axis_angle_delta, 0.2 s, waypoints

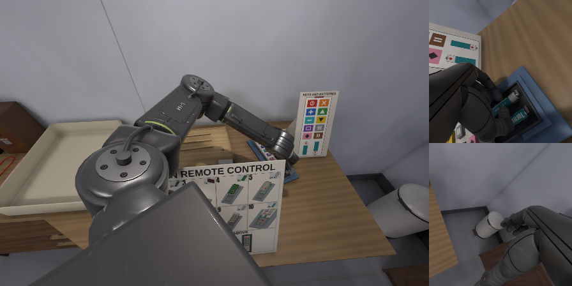R 505 -161 380, 0 0 -100, 100 0 0, 81, tips 13 -10 103, 18 89 104, 3 89 105, -11 90 102, -24 88 86. L 540 185 17, -8 5 -100, -97 22 9, 5, tips 14 -26 90, 15 -49 91, 6 -38 54, -9 -35 48, -18 -35 44. Base. Head 53 49. Camera 100 62 599, 39 52 -76, 80 -61 0

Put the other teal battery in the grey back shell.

right position: 0.0 0.0 0.0
left position: 0.0 0.0 -0.1; rotation: 0.49 0.87 0.04 0.1; gripper: 1.2; thumb: 0.0 0.3 0.0; index: -0.1 -0.9 0.1; middle: 0.0 0.1 0.5; ring: 0.0 0.2 0.2; little: 0.0 0.1 0.2
base: 0.0 0.0 0.0
